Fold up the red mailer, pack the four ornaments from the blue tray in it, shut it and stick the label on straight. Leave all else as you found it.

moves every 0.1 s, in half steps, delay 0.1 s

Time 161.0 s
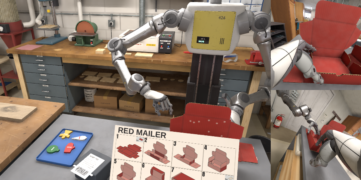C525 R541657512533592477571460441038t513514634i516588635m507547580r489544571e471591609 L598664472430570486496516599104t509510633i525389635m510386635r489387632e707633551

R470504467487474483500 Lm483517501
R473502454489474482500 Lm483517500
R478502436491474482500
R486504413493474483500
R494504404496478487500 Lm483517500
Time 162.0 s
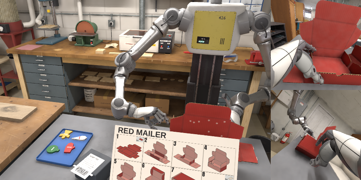C525 R533658485562577483573436476038t513514634i516588635m507547580r489544571e485605575 L598664472431570485495516599104t509510633i525389635m510387635r489388631e707633551

Lr511502500
hold
hold
Lr510501500
R502498501 Lm484517501
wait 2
R512500499
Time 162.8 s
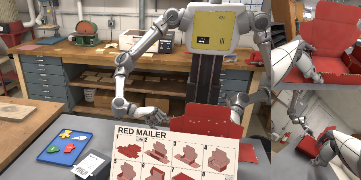C525 R533657485562577483573436475038t513514634i516588635m507547580r489544571e485605575 L598664472431570485495516599104t509510633i525389635m510387635r489388631e707633551

R525502499 Lr510500500
R531500498
R532498495
R529496492 Lr510500499
R527496492 Lm484518501
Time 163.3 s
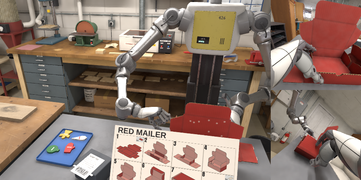C525 R539658484562577483573436475038t513514634i516588635m507547580r489544571e486606574 L598664472431570485495516599104t509509633i525389635m510387635r489387632e707633551

R528498494499500496500
R529500494498500492500i500499500
R529504494497500490500t500501500i500497500
R529508494497500490500t500507500i500492500m500500498r500500498 Lm484519500r510499499
R529510494497500488500t501515498i501485498m500500496r500500497
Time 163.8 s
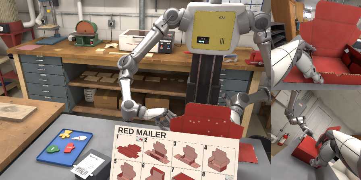C525 R547657482565574482570432476037t513514634i516586635m507547580r489544571e490610572 L598664472430570485496516599104t509509633i525389635m510387635r489387631e707633551

R527508492495502489500t501521496i502480496r500500497
R518506497t499495500i500507500m500500502r500500502
R506502500499500498500t498487502i499517502m500500502
Rt497485502i498519502m500500502
Rt499495500i499505500m500500501
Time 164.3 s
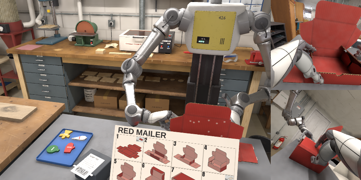C525 R552659480570568480565427478029t514520634i517583635m507547579r489544571e495614571 L598664472430570485495516599104t509509633i525389635m510387635r489387631e707633551

Rt500500499
R502498501501500504500t500502500i500498500 Lr509498499
R510498499504500513500i500498500
R518496497506500523500 Lm484519501
R520494498508500527500i501497500
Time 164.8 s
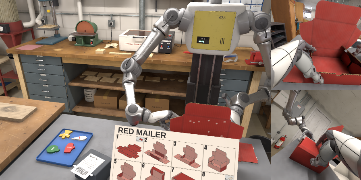C525 R553659480567571481568430477035t513516634i516588635m507547580r489544571e493613571 L598664472430570485495516599104t509509633i525389635m509387635r489387631e707633551

R520494498508500529500t500508499i501491500m500500498r500500498
R520496498508500529500t501517497i502482498m500500496r500500497
R520496497508500529500t501522496i502479496r500500497
R520498497508500529500t500512498i501490498m500500497r500500497
R520498497508500527500t500508499m500500497r500500497e488464466
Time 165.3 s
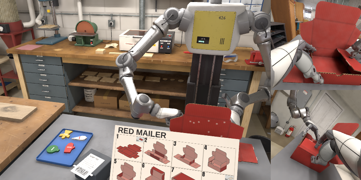C525 R557660479546588487584453472017t515526633i518571634m507547576r489544569e486603567 L598664472430570485496516599104t509509633i525389635m509387635r489387631e707633551

R514498498505500517500t500506499i500501501m500500497r500500497 Lr510498499
Rt500504500i499504502m500500497r500500497
Rt500503500i499506502m500500497r500501497
Rt500502500i499506501m500501499r500501499
Rt500501500m500501501r500501501
